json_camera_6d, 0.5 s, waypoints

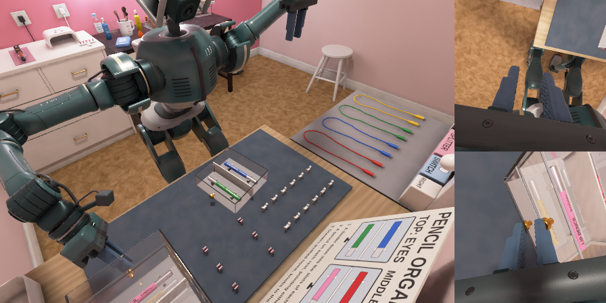R -213 234 486, 61 71 35, 38 13 -92, 13. L 199 -350 696, 3 71 70, -76 47 -45, 28. Base. Camera 599, -3 -71 -70
{"right": {"position": [-0.213, 0.234, 0.486], "rotation": [0.694, -0.694, 0.192, 0.381, 0.128, -0.916], "gripper": 0.013}, "left": {"position": [0.199, -0.350, 0.696], "rotation": [0.651, 0.518, -0.555, -0.759, 0.470, -0.451], "gripper": 0.028}, "base": [0.000, 0.000, 0.000]}

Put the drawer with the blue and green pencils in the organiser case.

{"right": {"position": [-0.190, 0.196, 0.515], "rotation": [0.818, -0.575, 0.027, 0.232, 0.285, -0.930], "gripper": 0.014}, "left": {"position": [0.199, -0.350, 0.696], "rotation": [0.651, 0.518, -0.555, -0.759, 0.470, -0.451], "gripper": 0.028}, "base": [0.000, 0.000, 0.000]}
